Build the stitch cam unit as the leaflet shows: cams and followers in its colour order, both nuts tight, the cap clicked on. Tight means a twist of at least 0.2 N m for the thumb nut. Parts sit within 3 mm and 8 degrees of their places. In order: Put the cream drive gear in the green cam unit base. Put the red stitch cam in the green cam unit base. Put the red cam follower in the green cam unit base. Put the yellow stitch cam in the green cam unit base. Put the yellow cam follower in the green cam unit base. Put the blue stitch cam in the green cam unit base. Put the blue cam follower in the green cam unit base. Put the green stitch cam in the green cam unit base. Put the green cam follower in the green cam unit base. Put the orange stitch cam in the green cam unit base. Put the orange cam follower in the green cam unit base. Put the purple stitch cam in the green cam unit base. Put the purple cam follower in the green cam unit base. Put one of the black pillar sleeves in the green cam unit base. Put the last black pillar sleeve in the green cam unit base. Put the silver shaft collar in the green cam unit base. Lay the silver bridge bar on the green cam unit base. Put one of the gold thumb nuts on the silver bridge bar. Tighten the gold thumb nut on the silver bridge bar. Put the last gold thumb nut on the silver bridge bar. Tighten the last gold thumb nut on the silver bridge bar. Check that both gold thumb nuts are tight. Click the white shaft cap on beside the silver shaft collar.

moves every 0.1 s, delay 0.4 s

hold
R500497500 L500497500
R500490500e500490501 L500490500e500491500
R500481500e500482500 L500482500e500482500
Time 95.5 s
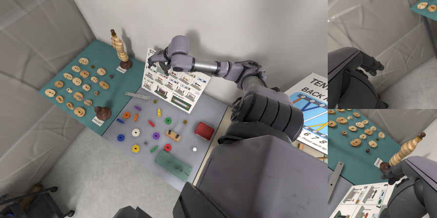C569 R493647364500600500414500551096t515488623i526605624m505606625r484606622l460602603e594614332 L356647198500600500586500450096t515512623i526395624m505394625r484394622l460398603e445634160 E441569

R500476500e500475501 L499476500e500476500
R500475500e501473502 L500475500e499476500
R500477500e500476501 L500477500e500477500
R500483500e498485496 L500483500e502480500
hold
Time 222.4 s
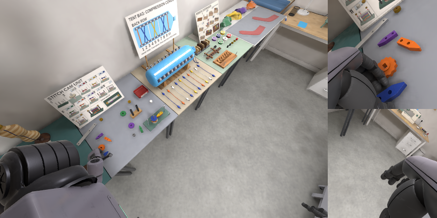C562 R630645213500600501570500571096t515488623i526605624m505606625r484606622l460602603e574612124 L396724279501600500574500433029t515475625i522431626m505431625r489460566l473462559e383617215 E545562

Lt500495500i500504500m500505500
Lt500494500
Lt500494500i500505500m500505500
Lt500495500i500504500m500505500
Lt500494499i500504500m500505500
Lt500494499i500505500m500505500
Lt500497499i500501500m500501500
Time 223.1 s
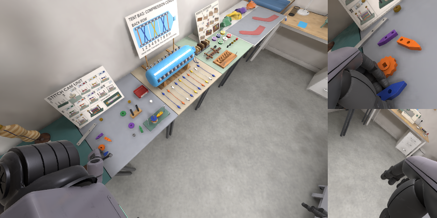C562 R630645213500600501570500571096t515488623i526605624m505606625r484606622l460602603e574612124 L396724278501600500574499433019t515471625i522436625m505436625r489460566l473462559e383617215 E545562

Lt500493498i500502499m500502499r500500499l500500499
Lt501488496i500504498m500504497r500500497l500500497
Lt501486496i500505498m500505497
Lt501488496i500506498r500500497l500500497
Lm500506498r500500497l500500498
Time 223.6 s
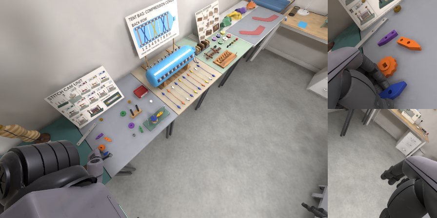C562 R630645213500600501570500571096t515488623i526605624m505606625r484606622l460602603e574612124 L396724278501600500574499433015t515469625i522439626m505439626r489460566l473462559e383617215 E545562

Lt501489497l500500498
Lr500500497l500500498
hold
Lr500499497l500499498
hold
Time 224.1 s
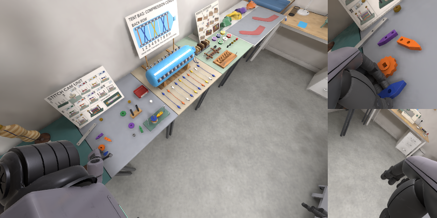C562 R630645213500600501570500571096t515488623i526605624m505606625r484606622l460602603e574612124 L396724278501600500574500433013t515468624i522439625m505439625r489460561l473462555e383617215 E545562

hold
Lr500499498l500499499
hold
hold
L500496500r500499499l500499499
L500491500
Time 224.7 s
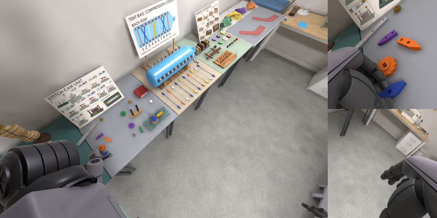C562 R630645213500600501570500571096t515488623i526605624m505606625r484606622l460602603e574612124 L396724278501600500574500433014t515468624i522439625m505439625r488458556l472461552e383617215 E545562

L500489500
L500489500
L501490500
L500490500
L500494500
L500498500
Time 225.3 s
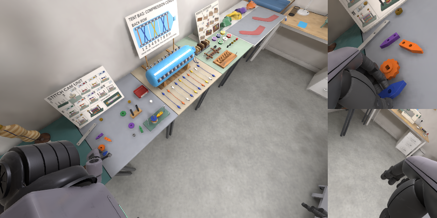C562 R630645213500600501570500571096t515488623i526605624m505606625r484606622l460602603e574612124 L396720278501600500574500433014t515468624i522439625m505439625r488457555l472460551e382615214 E545562

hold
hold
L507497505500501500500
L516494511500502500500
L527489518500503500500
L533486521500504500500
